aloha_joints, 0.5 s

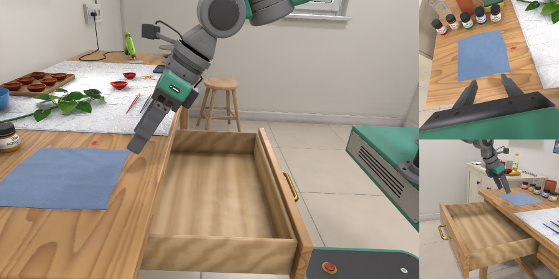R joints -98 27 21 67 1 33 3, -31 697 817, -5 53 -85, 100 7 -2, 64. Torso joints 358. Camera -513 576 1056, 90 -2 -44, 0 -100 5
[-1.711, 0.472, 0.372, 1.165, 0.026, 0.570, 0.056, 0.58, 0.358]

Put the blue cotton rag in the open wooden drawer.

[-1.714, 0.735, 0.282, 0.902, 0.002, 0.632, 0.003, 0.58, 0.358]
